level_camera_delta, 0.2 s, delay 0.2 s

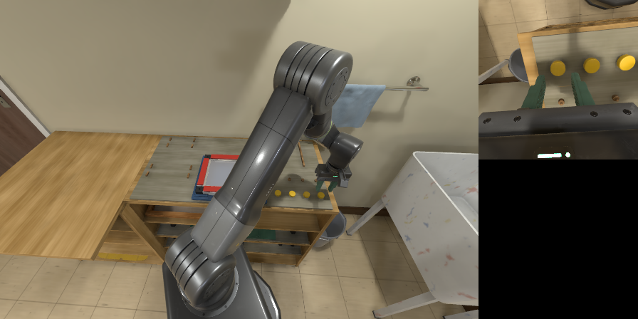R 343 638 455, 0 100 0, -100 0 6, 39. Base. Camera 1486, 0 72 69, 100 0 0

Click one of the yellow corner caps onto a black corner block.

R500511502500500500500 B500500500
